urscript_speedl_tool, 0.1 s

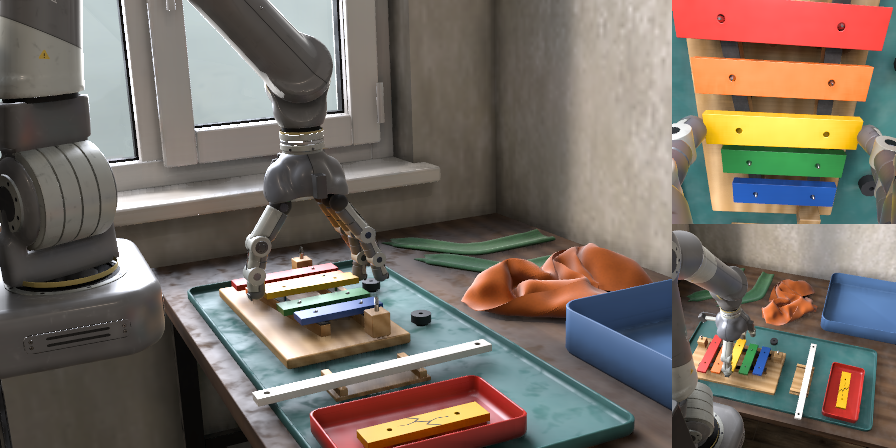R -56 367 1139, 0 100 0, 92 0 40, 132, tips 0 -80 177, 30 105 172, 0 76 180, -30 95 176. Camera 1197, -1 25 97, 100 5 0

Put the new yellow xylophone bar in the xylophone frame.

speedl(in_tool([-0.003, -0.002, 0.011, 0.00, 0.00, 0.00]), a=5)
rq_move(58)
set_thumb([0.000, 0.000, 0.000])
set_index([0.000, 0.000, 0.000])
set_middle([0.000, 0.000, 0.000])
set_ring([0.000, 0.000, 0.000])
